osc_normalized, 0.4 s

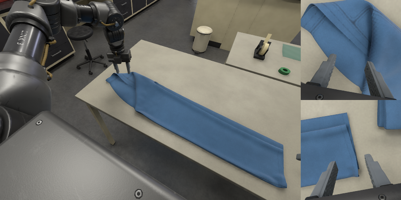R 484 -362 141, 26 -1 -97, 0 -100 1, 50. L 561 468 119, -1 -7 -100, 42 -91 6, 53. Base. Head 30 52. Camera 115 38 625, 53 31 -79, 50 -87 0

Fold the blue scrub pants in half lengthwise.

[0.000, 0.000, 0.000, 0.000, 0.000, 0.000, 0.10, 0.081, -0.060, -0.162, 0.057, -0.016, -0.276, 0.19, 0.000, 0.000, 0.000, 0.000, 0.000]
